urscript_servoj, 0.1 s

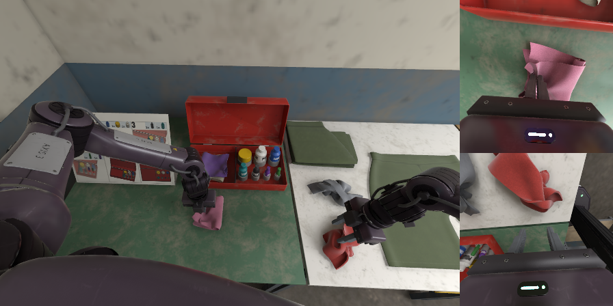R joints 83 61 -109 105 -59 3 27, 406 -237 133, -7 24 -97, -96 -26 0, 44. L joints 74 43 -120 97 -50 -17 -24, 390 214 16, 0 0 -100, 26 -97 0, 3. Torso joints 853. Base. Head 17 52. Camera 127 22 758, 59 18 -79, 30 -96 0
servoj([1.4453, 1.0717, -1.9077, 1.8408, -1.0359, 0.0534, 0.4692]) # right
rq_move(154) # right
servoj([1.2872, 0.7485, -2.0941, 1.6847, -0.8723, -0.2890, -0.4156]) # left
rq_move(249) # left
set_torso([0.853])
set_base([0.000, 0.000, 0.0000])
set_head([0.2995, 0.9019])

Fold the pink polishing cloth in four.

servoj([1.4459, 1.0709, -1.9073, 1.8397, -1.0369, 0.0546, 0.4694]) # right
servoj([1.2800, 0.7461, -2.0954, 1.6768, -0.8601, -0.2870, -0.4210]) # left
rq_move(248) # left
set_base([0.000, 0.000, -0.0003])
set_head([0.3006, 0.9015])
